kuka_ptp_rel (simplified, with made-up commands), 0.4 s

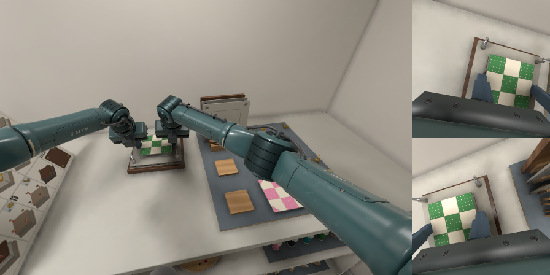R joints 73 -3 -69 42 46 -71 49, 673 -4 53, 43 3 -90, -8 -99 -7, 0. L joints 85 19 -100 57 -101 56 42, 680 128 53, 42 -8 -90, -5 -100 7, 0. Torso joints 334. Base. Head -12 38. Camera 114 -17 495, 77 -16 -61, -20 -98 0

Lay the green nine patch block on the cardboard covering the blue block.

R: PTP_REL {A1 -0.32, A2 0.13, A3 -0.07, A4 0.17, A5 -0.16, A6 0.21, A7 0.11}
L: PTP_REL {A1 -0.30, A2 -0.48, A3 0.04, A4 -0.84, A5 0.20, A6 -0.03, A7 -0.56}
